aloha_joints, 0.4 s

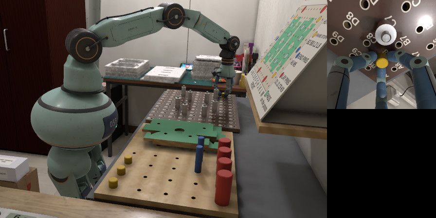R joints -37 63 50 -3 64 -70, 540 413 915, 0 0 -100, -31 95 0, 20, tips 0 -18 147, 17 9 146, -15 8 146. Torso joints 320. Base. Camera 500 -1054 1311, -17 93 -32, 98 19 3
[-0.649, 1.101, 0.870, -0.049, 1.114, -1.218, 0.14, 0.000, -0.018, 0.147, 0.017, 0.009, 0.146, -0.015, 0.008, 0.146, 0.320, 0.000, 0.000, 0.000]

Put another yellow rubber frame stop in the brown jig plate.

[-0.649, 1.101, 0.871, -0.049, 1.112, -1.218, 0.25, 0.000, -0.026, 0.147, 0.022, 0.013, 0.146, -0.023, 0.013, 0.146, 0.320, 0.000, 0.000, 0.000]
